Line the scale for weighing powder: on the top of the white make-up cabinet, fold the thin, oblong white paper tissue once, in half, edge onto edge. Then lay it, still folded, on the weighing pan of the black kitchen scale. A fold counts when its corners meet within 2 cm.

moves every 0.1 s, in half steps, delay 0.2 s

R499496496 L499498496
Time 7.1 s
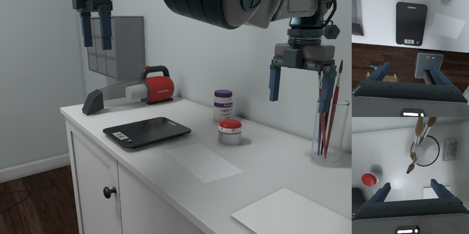C518 R568547409500600500557500418110e512490337 L454517437500600500557500418110e419380450

hold
L496496499
L495496503
L490496506500502498500
L488494510503502497500
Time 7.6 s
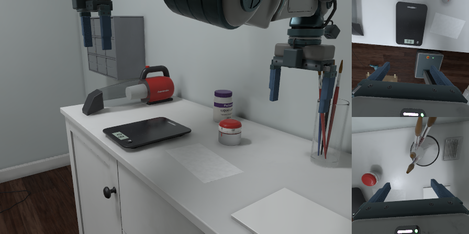C518 R568547409500600500557500418110e512490337 L454517437500600500557500418110e419380450

L485494513503502495500
L480494516503504495500
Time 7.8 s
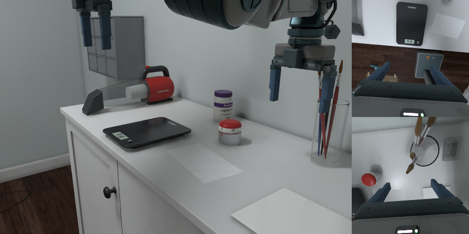C518 R568547409500600500557500418110e512490337 L454517437500600500557500418110e417380450

L478496518503504495500
L475496519504504493500
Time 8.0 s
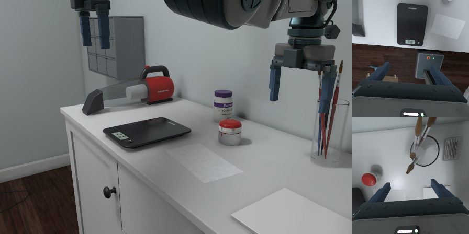C518 R568547409500600500557500418110e512490337 L453517439501600500556500417110e412381452

L475498519504504493500
L473500521504506491500
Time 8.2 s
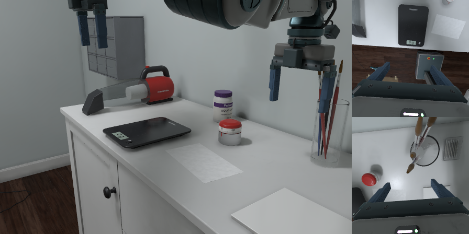C518 R568547409500600500557500418110e512490337 L451517440503600501555499417110e406383453

L473502521504506491500
L471506518505506489500
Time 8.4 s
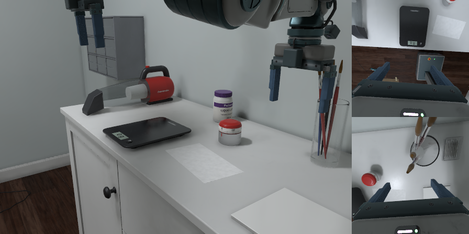C518 R568547409500600500557500418110e512490337 L449517442505600502555499416110e397387455

L474508517507504489500
L477512513507504489500
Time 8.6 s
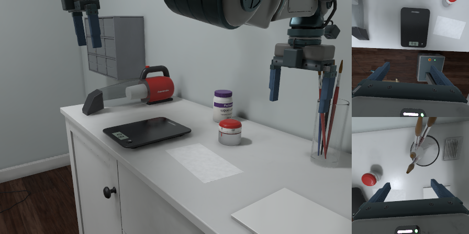C518 R568547409500600500557500418110e512490337 L448517444507600502553498415110e387392456

L479514510507504489500
L482518506507506489500
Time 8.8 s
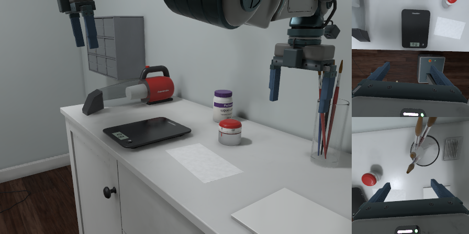C518 R568547409500600500557500418110e512490337 L445518446511599503552497414110e376399456

L487520503507504489500
L490522500508504490500
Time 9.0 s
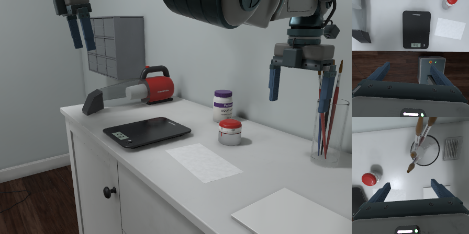C518 R568547409500600500557500418110e512490337 L444519447514599505551497414110e367407455

R498498498 L495522497508504490500e422626464
L499522494507502489500e428636457
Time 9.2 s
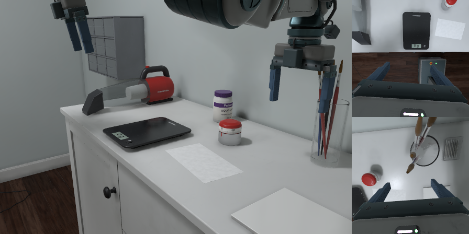C518 R568547409500600500557500418110e512490337 L443521448517598506549497413110e358417453

L504522491507502489500e435642453
L507520489506502491500e450634450
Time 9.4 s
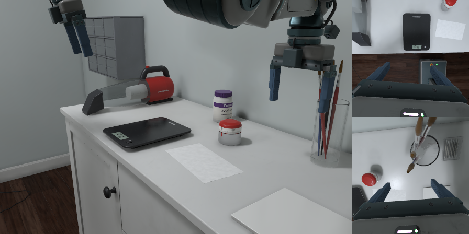C518 R568547409500600500557500418110e512490337 L442523448520598508548497413110e352425451

L507520487506502491500e463628453
L511518486
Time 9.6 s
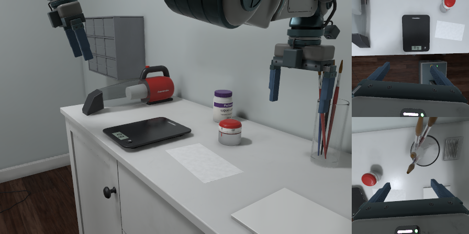C518 R568547409500600500557500418110e512490338 L443525447523597509548497412110e347437448

L512516484504500493500
L514514485
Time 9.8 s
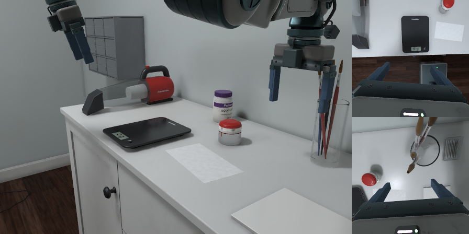C518 R568547409500600500557500418110e512490338 L443527447525596511547498412110e343446444

L514512485503500495500
L513510487
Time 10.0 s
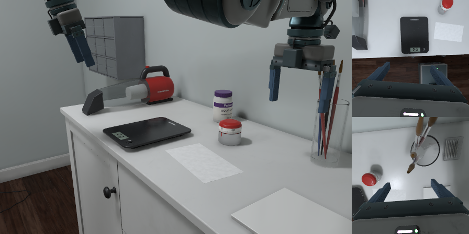C518 R568547409500600500557500418110e512490338 L444528446527596511547497412110e341456440

L511508488501500496500
L506504491
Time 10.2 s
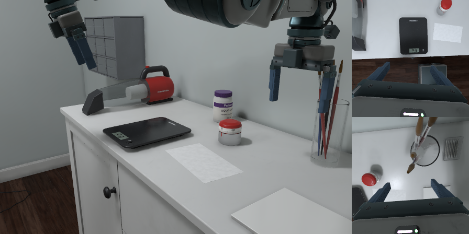C518 R568547409500600500557500418110e512489338 L445529445528595512547497412110e341463437

L504502493500500498500
hold
